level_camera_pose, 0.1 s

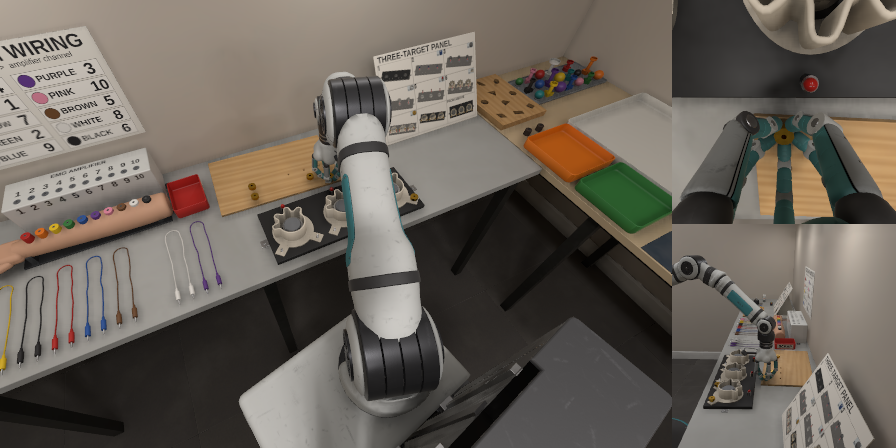R -19 789 782, 0 100 0, -88 0 48, 19, tips 0 -17 147, 16 -6 146, 10 14 147, -10 15 146, -16 -5 146. Base. Head -37 54. Camera 816, 0 81 59, 100 0 0
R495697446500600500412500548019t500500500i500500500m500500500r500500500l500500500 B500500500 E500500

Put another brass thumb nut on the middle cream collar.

R495694446500600500412500548004t500511494i486505491m491487491r508488492l514505492 E501499
